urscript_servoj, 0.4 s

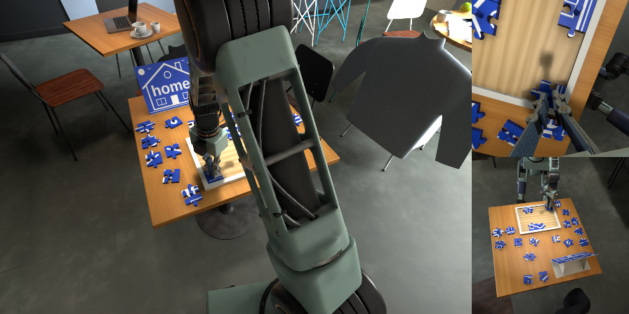R joints -25 34 -11 110 10 37 51, 475 125 47, 0 0 -100, -70 -72 0, 11. Torso joints 280. Base. Camera -3 123 663, 65 -10 -76, -16 -99 0
servoj([-0.4327, 0.5880, -0.1965, 1.9247, 0.1798, 0.6443, 0.8944])
rq_move(235)
set_torso([0.280])
set_base([0.000, 0.000, 0.0000])

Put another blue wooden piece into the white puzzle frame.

servoj([-0.4290, 0.5996, -0.1938, 1.9209, 0.1829, 0.6364, 0.8912])
rq_move(198)
